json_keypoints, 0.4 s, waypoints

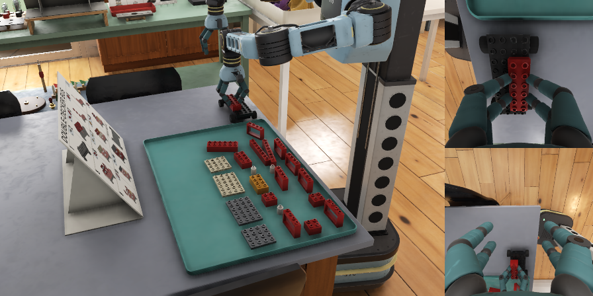R 457 -282 921, 0 1 -100, -98 -21 0, 80, tips 19 -48 131, 19 48 131, -19 48 131, -19 -48 131. L 426 -40 813, 0 0 -100, 98 21 0, 18, tips 19 17 130, 19 -17 130, -19 -17 130, -19 17 130. Base. Camera 574 1417 1510, -6 -85 -52, -100 9 -3
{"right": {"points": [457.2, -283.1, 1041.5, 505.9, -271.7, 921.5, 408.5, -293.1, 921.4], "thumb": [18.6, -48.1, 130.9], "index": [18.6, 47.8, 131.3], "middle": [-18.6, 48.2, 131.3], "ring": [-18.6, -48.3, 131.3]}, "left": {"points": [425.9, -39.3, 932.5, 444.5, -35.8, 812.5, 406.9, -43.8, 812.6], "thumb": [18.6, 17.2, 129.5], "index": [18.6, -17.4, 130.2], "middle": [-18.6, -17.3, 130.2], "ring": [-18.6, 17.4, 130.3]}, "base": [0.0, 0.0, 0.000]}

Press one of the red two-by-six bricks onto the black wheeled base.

{"right": {"points": [459.7, -283.0, 1040.2, 508.3, -271.9, 920.2, 410.5, -293.4, 920.3], "index": [18.6, 48.6, 131.2], "middle": [-18.6, 48.7, 131.2], "ring": [-18.6, -49.2, 131.2]}, "left": {"points": [428.4, -39.8, 931.2, 439.5, -37.7, 811.2, 416.7, -42.6, 811.2], "thumb": [18.5, -3.8, 120.5], "index": [18.6, 14.5, 113.2], "middle": [-18.6, 14.7, 113.2], "ring": [-18.6, -14.5, 113.3]}, "base": [-0.1, 0.1, 0.000]}
